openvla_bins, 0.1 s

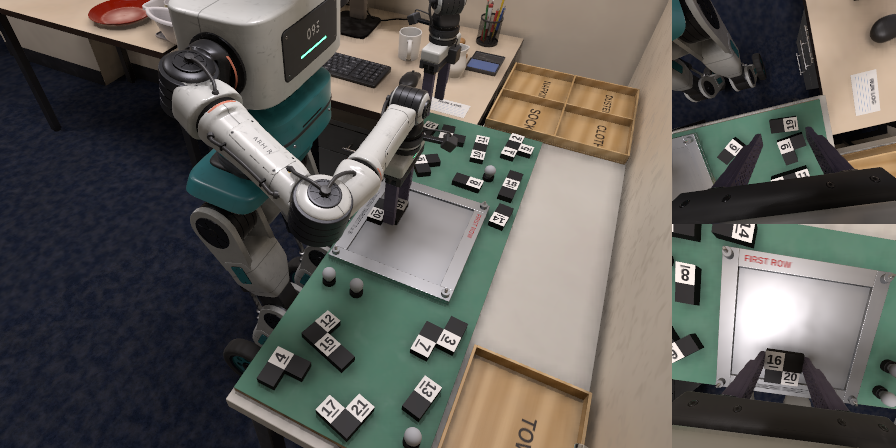R 132 -36 1052, 0 69 72, -46 64 -61, 66. L 250 -315 1246, 0 70 72, 54 -61 59, 79. Base. Camera 788, -1 -69 -72

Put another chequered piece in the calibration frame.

128 130 129 128 128 128 122 128 128 128 128 128 128 157 128 128 128
